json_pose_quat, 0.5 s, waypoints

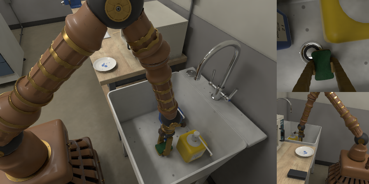R 715 -164 577, 0 0 -100, 0 -100 0, 49. Camera 411 -513 1531, 26 64 -72, 92 -39 -1
{"arm": {"position": [0.715, -0.164, 0.577], "rotation": [0.001, -1.000, 0.001, 0.002], "gripper": 0.049}}

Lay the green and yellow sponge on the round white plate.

{"arm": {"position": [0.703, -0.145, 0.656], "gripper": 0.044}}
